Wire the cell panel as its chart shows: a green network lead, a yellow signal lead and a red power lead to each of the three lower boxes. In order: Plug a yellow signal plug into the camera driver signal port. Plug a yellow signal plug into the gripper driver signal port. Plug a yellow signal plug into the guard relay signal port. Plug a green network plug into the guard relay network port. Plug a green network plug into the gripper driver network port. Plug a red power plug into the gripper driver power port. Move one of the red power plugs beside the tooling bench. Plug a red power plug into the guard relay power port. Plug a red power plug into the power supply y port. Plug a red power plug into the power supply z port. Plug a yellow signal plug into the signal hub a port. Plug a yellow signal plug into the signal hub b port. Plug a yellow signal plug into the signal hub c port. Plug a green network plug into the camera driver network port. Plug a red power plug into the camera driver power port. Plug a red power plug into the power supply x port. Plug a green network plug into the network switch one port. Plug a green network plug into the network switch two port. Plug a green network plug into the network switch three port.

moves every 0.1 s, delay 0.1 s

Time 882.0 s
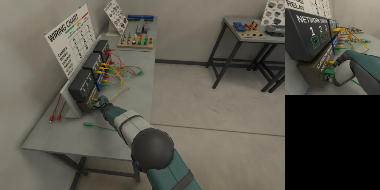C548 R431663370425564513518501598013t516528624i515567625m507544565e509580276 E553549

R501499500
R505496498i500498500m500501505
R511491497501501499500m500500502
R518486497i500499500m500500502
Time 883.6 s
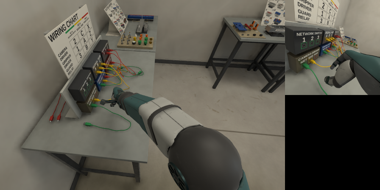C548 R464643362456589509497488599016t515525624i515569625m507543574e526555264 E553549

R533493494505491486500
R533494495505491486500
R533494495505492487500
R531496496504493488500
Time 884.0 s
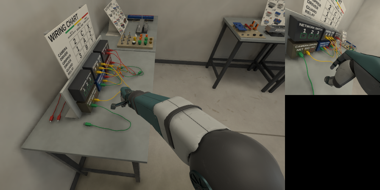C548 R478641360474596512482483597016t515525624i515569625m507543574e532549259 E553549

R528498497504494489500
R523499498503495491500
R517500499502497494500
R509500499
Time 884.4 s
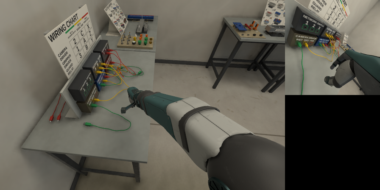C548 R489640359486598516471481594016t515525624i515569625m507543574e536546256 E553549

hold
hold
hold
B500500503
B500500511
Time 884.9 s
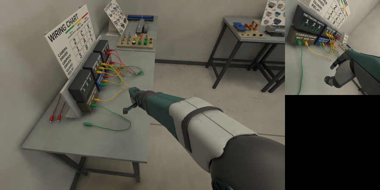C548 R490640359487598516471481594016t515525624i515569625m507543574e537546256 E553549

B501500523
B502500536
R499500500 B502500548
R499500500500499499500 B502500559
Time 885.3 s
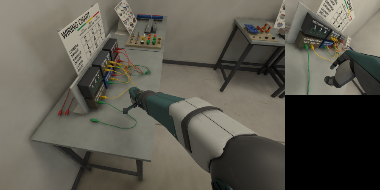C548 R490640359487598516471481594016t515525624i515569625m507543574e537546256 E553549

B502500567
B503500573
R500500499 B503500577
B503500580
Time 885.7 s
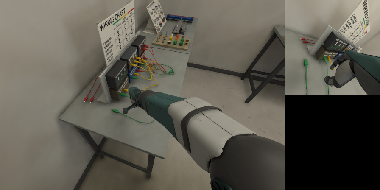C548 R490640359488598516470481593016t515525624i515569625m507543574e538546256 E553549

B503500580
B503500579
B502500574
B502500568
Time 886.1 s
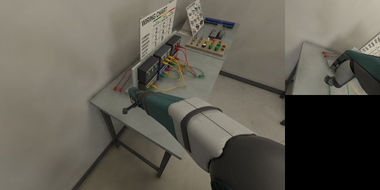C548 R490640358488598516470481593016t515525624i515569625m507543574e538546256 E553549

B502500561
B502500552
R501499500 B502500540
B501500527
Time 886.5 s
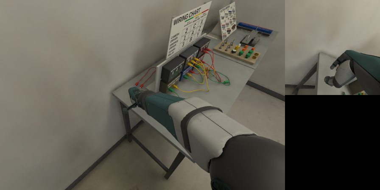C548 R490640359488598516470481593016t515525624i515569625m507543574e537546256 E553549

R501500500 B501500515
R501500500 B505500505
B517500500
R502500501 B531500498
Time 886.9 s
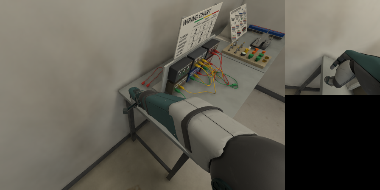C548 R491640359488598516470481593016t515525624i515569625m507543574e537546256 E553549

R502501502500500501500 B541500499
B541500500
R499500499 B530500500
R499499498500500500500 B514500500
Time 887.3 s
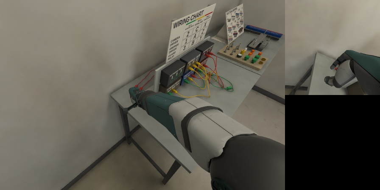C548 R490640359487598516470481593016t515525624i515569625m507543574e535546255 E553549

hold
hold
hold
hold
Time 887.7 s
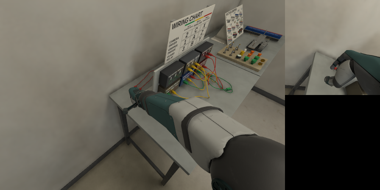C548 R491640359488598516470481594016t515525624i515569625m507543574e537546256 E553549

hold
hold
R500500503501498498500
R499501506502497497500
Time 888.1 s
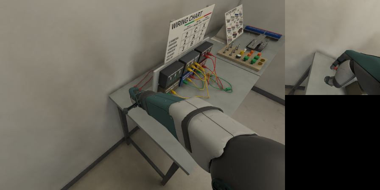C548 R491640359488598516470481593016t515525624i515569625m507543574e537546256 E553549

R498503509502495494500
R497504513503492492500
R497505517505490490500
R497506520505490489500
